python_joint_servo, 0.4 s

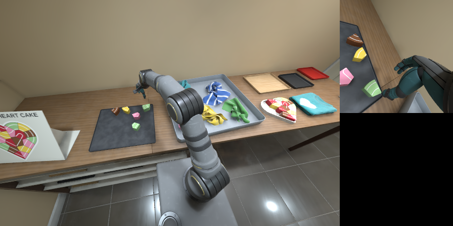R joints -22 34 -2 76 7 33 -10, 595 229 165, 0 -1 -100, 90 44 0, 55, tips 13 6 104, 18 73 105, 4 73 105. Torso joints 563. Base. Head -10 52. Camera 14 147 678, 61 -11 -79, -17 -98 0
arm.servo_j([-0.385, 0.596, -0.028, 1.333, 0.127, 0.573, -0.179])
arm.gripper.move(0.055)
arm.move_thumb(0.013, 0.006, 0.104)
arm.move_index(0.018, 0.073, 0.105)
arm.move_middle(0.004, 0.073, 0.105)
torso.move(0.563)
base.move(0.000, 0.000, 0.000)
head.move(-0.175, 0.907)

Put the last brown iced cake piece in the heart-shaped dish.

arm.servo_j([-0.382, 0.595, -0.027, 1.336, 0.129, 0.573, -0.182])
base.move(0.000, 0.111, 0.002)
